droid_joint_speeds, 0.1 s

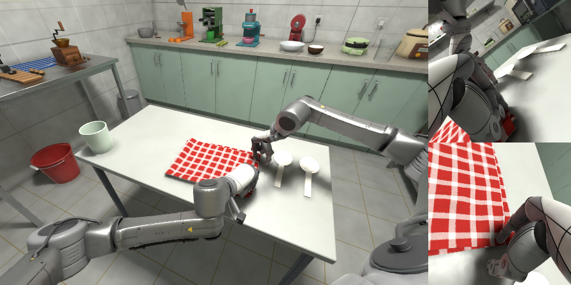R joints 28 76 -26 102 -107 68 -165, 548 -395 23, -20 -4 -98, 96 20 -20, 18, tips 15 27 134, 16 74 135, 7 47 80, -11 43 71. L joints 57 9 -84 102 -2 -43 65, 460 -305 13, 21 -46 -86, -36 78 -51, 0, tips 23 -48 87, 18 -52 135, 7 -47 80, -10 -43 71. Torso joints 584. Head -21 39. Camera 133 -33 534, 72 -28 -63, -36 -93 0

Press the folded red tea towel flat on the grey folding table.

[0.00, 0.00, 0.00, -0.01, 0.00, -0.01, -0.01, 0.82, 0.000, 0.000, 0.000, 0.000, 0.000, 0.000, 0.000, 0.000, 0.000, 0.000, 0.000, 0.000, 0.00, 0.00, 0.00, 0.00, 0.00, 0.00, 0.00, 1.00, 0.000, 0.000, 0.000, 0.000, 0.000, 0.000, 0.000, 0.000, 0.000, 0.000, 0.000, 0.000, 0.000, 0.00, 0.00]
